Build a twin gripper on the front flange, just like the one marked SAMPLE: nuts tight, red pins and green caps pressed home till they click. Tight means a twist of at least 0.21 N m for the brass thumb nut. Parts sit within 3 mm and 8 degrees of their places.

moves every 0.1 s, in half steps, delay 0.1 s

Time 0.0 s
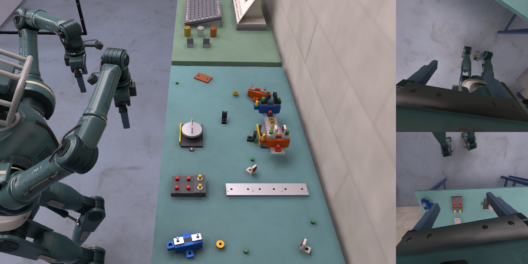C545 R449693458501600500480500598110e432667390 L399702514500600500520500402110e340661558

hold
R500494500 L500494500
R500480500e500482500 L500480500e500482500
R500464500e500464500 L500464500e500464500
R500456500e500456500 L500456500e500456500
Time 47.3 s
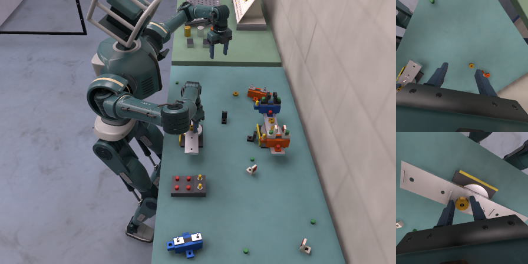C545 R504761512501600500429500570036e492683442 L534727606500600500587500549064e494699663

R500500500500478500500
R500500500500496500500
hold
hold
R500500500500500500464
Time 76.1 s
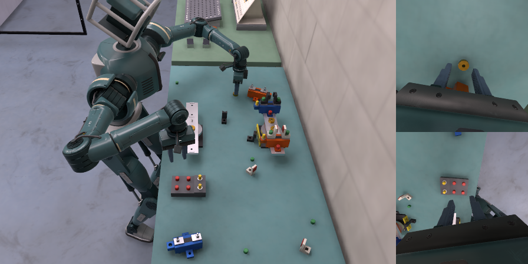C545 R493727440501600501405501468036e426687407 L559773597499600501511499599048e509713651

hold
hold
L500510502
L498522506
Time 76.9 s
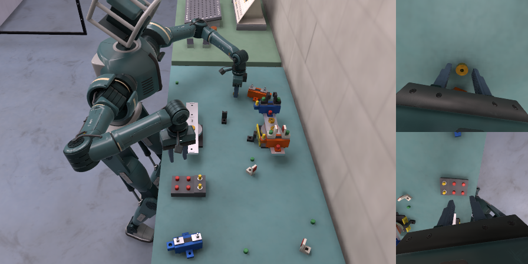C545 R493727440500600500405500468036e427686408 L559780598499600501511499599048e508715651

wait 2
L500500500
hold
L500500500500500500460
L500500500500500500460
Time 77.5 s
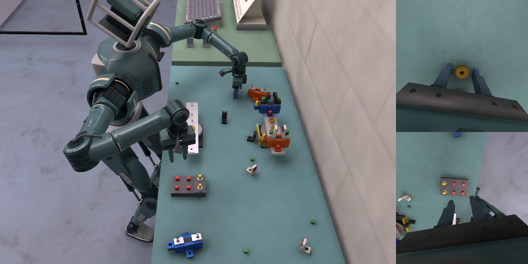C545 R493727440500600500405500468036e427686408 L559782598499600501511499599048e508716651

L500500500500500500460
L500500500500500500465
hold
hold
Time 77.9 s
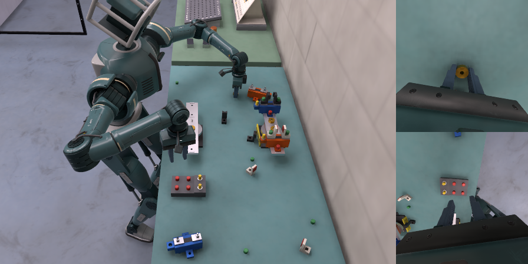C545 R493727440500600500405500468036e427686408 L559782598499600501511499599026e508716651

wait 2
L500484500
L496464494
L478448476500490500500e504480500
L460440452500480500500
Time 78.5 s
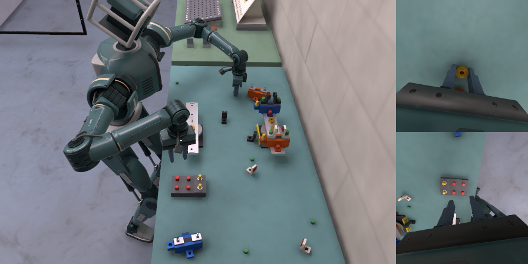C545 R493727440500600500405500468036e427686408 L558776597499600501509499600026e508713651

L443448431500474502500
L431462415500470502500
L429468409500470500500
L427468407500470502500
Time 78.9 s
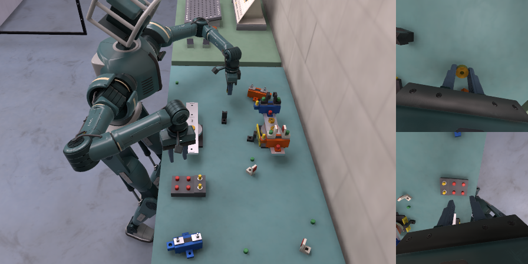C545 R493727440500600500405500468036e427686408 L547766583499600501492499600026e511712648

L427470409500468502500
L427470409500468500500e549498430
L427468411500470502500
L427468409500470502500
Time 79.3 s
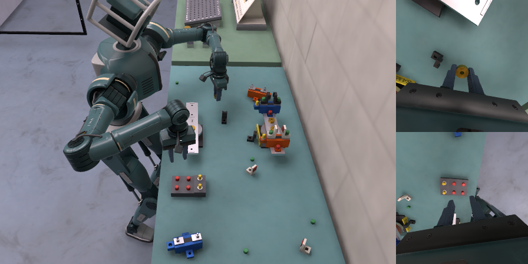C545 R493727440500600500405500468036e427686408 L531759562500600501468499595026e521713636

L427468407500468500500e545480396
L427470409500468500500e539462394
L429472409500468500500e529462386
L435482415500470502500e519460396
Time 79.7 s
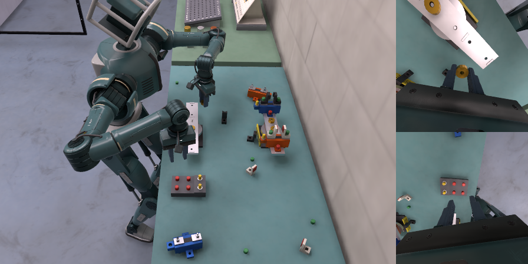C545 R493727440500600500405500468036e427686408 L515752541500600501447499585026e531708613

L451510438500478502500e509482424
L470538464498486500500e500512456
R500498502 L488544484498492500500
L498536496
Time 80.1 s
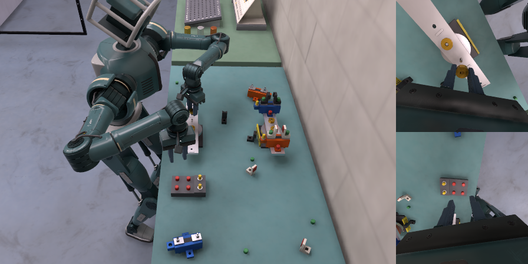C545 R493727440500600500405500468036e427686408 L503755527500600501433499574026e534706595

L500520500
hold
hold
hold
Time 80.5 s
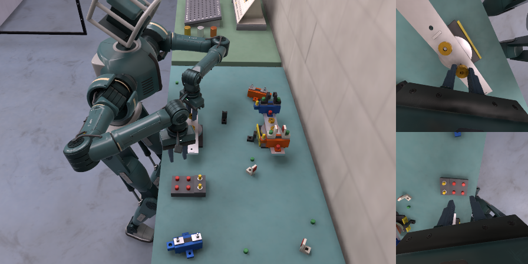C545 R493727440500600500405500468036e427686408 L503759527500600501433499574026e534708595

L504502498
L506506496
hold
hold
hold
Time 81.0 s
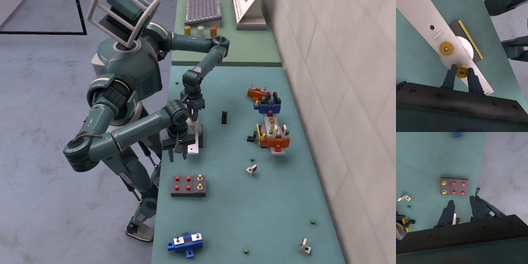C545 R493727440500600500405500468036e427686408 L504759526500600501433499574026e533708595

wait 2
L500504500
L500508498
L500510498
L500510500
